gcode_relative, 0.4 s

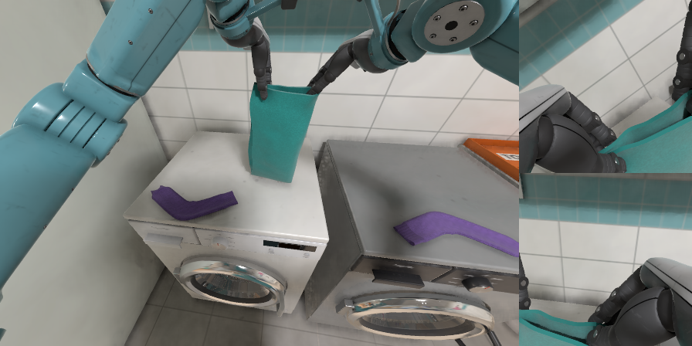R 602 -40 324, 22 62 -76, 97 -19 13, 0, tips 13 36 126, 21 50 126, 4 50 127. L 603 63 319, 14 -17 -97, -99 0 -15, 3, tips 15 -34 126, 22 -51 126, 3 -52 126. Base. Head 9 40. Camera 193 13 426, 76 11 -65, 15 -99 0

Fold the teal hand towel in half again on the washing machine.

T1 G91 G1 X-22.6 Y1.2 Z-18.5 A-0.1 B-1.6 C-0.1 S0.0
T2 G91 G1 X-21.9 Y1.1 Z-19.4 A-0.1 B-1.2 C0.1 S0.0
